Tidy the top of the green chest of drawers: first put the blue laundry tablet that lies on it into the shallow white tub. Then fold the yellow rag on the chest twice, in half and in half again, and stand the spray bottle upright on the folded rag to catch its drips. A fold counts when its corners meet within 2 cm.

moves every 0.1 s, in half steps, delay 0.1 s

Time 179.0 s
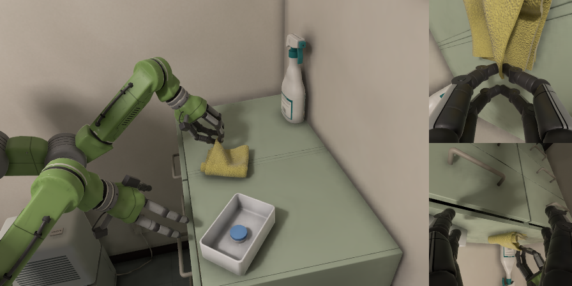C536 R453643381547577542433500574126t518426647i518574647m482574647r482426647e371626307 L487636442556583505417555514000t519507647i518492648m482495647r482504647e390622415

L491492511497500480500
L490498513497500480500
L491500511497500483500
L493502507499500487500
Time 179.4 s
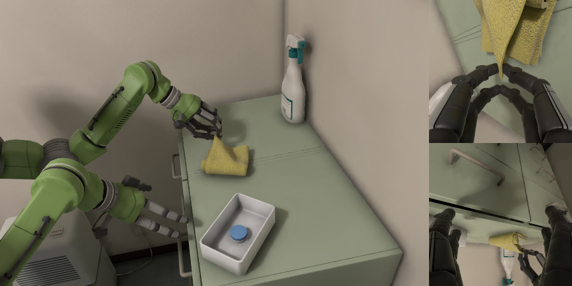C536 R453643381547577542433500574126t518426647i518574647m482574647r482426647e371626307 L487634445567575503426566513000t519507647i518492648m482495647r482504647e384626415

L496500504500500492500
hold
hold
hold
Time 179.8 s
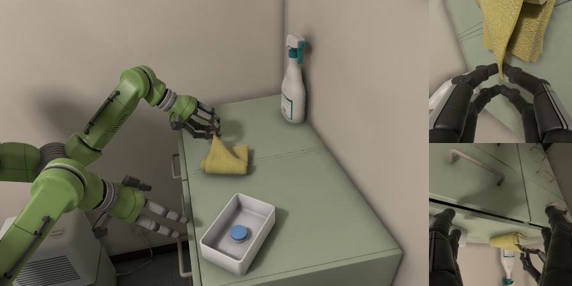C536 R453643381547577542433500574126t518426647i518574647m482574647r482426647e371626307 L486635446571570502430570512000t519507647i518492648m482495647r482504647e381629414

hold
hold
L499496499
hold
hold
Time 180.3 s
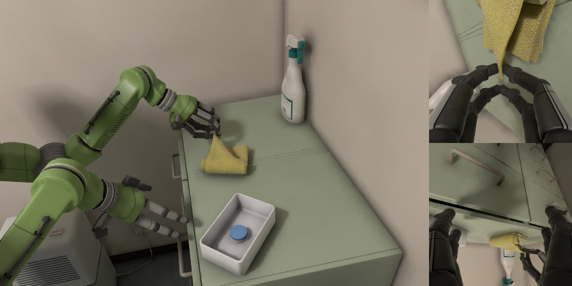C536 R453643381547577542433500574126t518426647i518574647m482574647r482426647e371626307 L486635446571570503430570512000t519507647i518492648m482495647r482504647e381629414

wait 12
L499500499
L499502499
L496506499
L494508497
L494510497499500499500
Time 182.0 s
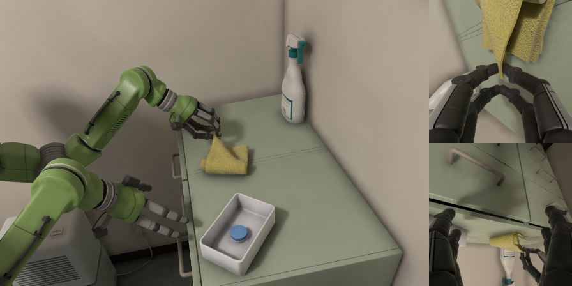C536 R453643381547577542433500574126t518426647i518574647m482574647r482426647e371626307 L486635446571570502430570512000t519507647i518492648m482495647r482504647e381629414

L493512496
L492514494
L493514493
L493512493
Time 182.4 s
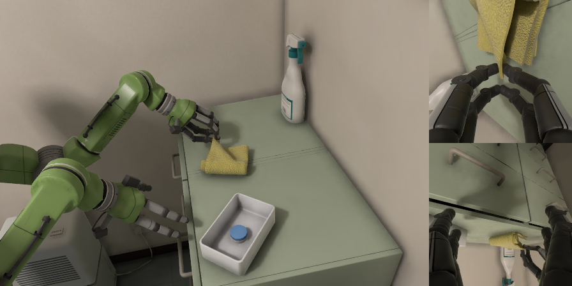C536 R453643381547577542433500574126t518426647i518574647m482574647r482426647e371626307 L485638445571570502430571512000t519507647i518492648m482495647r482504647e379630413

L493510493
L494506494
L496502496
hold
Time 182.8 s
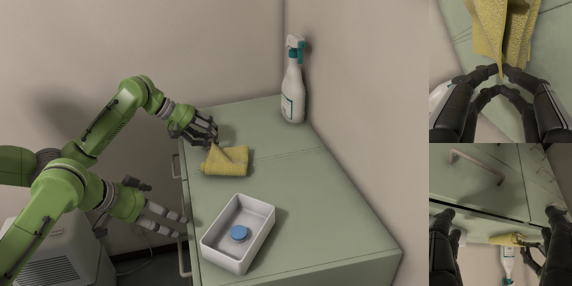C536 R453643381547577542433500574126t518426647i518574647m482574647r482426647e371626307 L484640444571570502430571512000t519507647i518492648m482495647r482504647e377631412

hold
L499498499
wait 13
Lt499472482i500541471m500536473r500462472
L496496499t499488492i500522486m500517488r500482487
Lt499507498i500496496m500492498r500508497
L496496499t499514500i500487499m500483500r500518500
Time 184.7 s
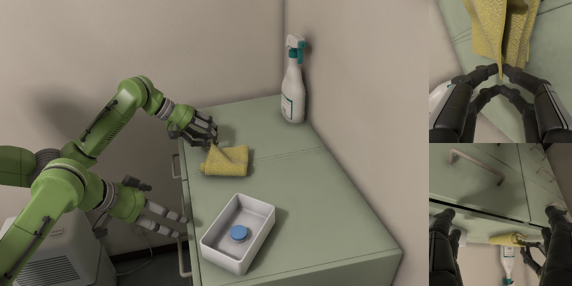C536 R453643381547577542433500574126t518426647i518574647m482574647r482426647e371626307 L483640444572570502430571512001t519508647i518491648m482494646r482505646e377632412

L497496497t500515500i500485499
L497496497t500510501i500488501
L496496499t500503500i500496500r500504500
L496496499t500499500
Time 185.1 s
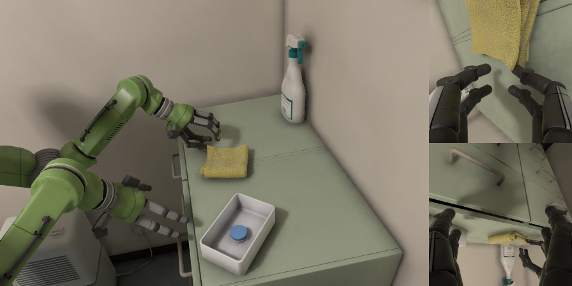C536 R453643381547577542433500574126t518426647i518574647m482574647r482426647e371626307 L483640444571570502430571512030t519523646i518478646m482479647r482521647e377631412

hold
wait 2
L496498501
L493498504
L489496508
